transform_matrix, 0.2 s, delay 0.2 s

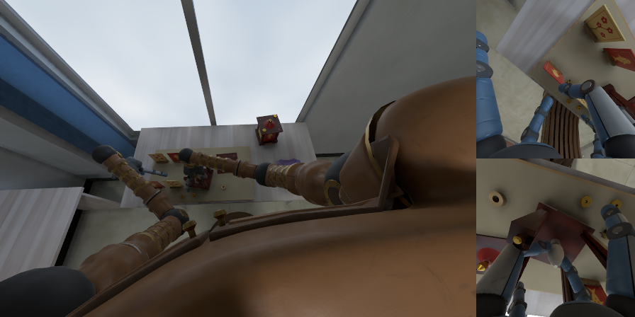R 529 97 838, 0 0 -100, 76 66 0, 29, tips 0 -25 178, 119 0 176, 0 24 178, -127 0 173. L 576 397 970, 0 0 -100, 95 -31 0, 24, tips 0 22 179, 145 0 158, 0 -21 179, -145 0 158. Camera 95 -20 1846, 41 -15 -90, -35 -94 0
right matrix: -0.656 0.755 -0.001 0.529 0.755 0.656 0.002 0.097 0.002 0.001 -1.000 0.838; gripper: 0.029; thumb: 0.000 -0.025 0.178; index: 0.119 0.000 0.176; middle: 0.000 0.024 0.178; ring: -0.127 0.000 0.173
left matrix: 0.308 0.951 0.000 0.576 0.951 -0.308 0.001 0.397 0.001 0.000 -1.000 0.970; gripper: 0.024; thumb: 0.000 0.022 0.179; index: 0.145 0.000 0.158; middle: 0.000 -0.021 0.179; ring: -0.145 0.000 0.158

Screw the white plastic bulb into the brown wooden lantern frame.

right matrix: -0.715 0.699 0.001 0.529 0.699 0.715 -0.001 0.098 -0.002 0.000 -1.000 0.838; gripper: 0.033; thumb: 0.000 -0.027 0.178; index: 0.122 0.000 0.175; middle: 0.000 0.027 0.178; ring: -0.128 0.000 0.172
left matrix: 0.308 0.951 0.000 0.576 0.951 -0.308 0.001 0.397 0.001 0.000 -1.000 0.971; gripper: 0.023; index: 0.146 0.000 0.158; ring: -0.146 0.000 0.158
